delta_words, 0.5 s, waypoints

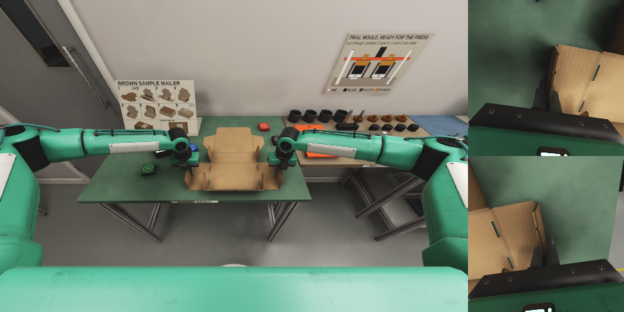R 201 595 428, 0 100 0, 100 0 1, 4. L -202 595 426, 1 100 0, 100 -1 0, 4. Base. Head 0 48. Camera 615, 0 75 67, 100 0 0

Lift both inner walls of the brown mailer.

R left 3 up 21 tipright 3 close 4 L right 3 up 20 away 1 tipleft 4 close 4 B500500500
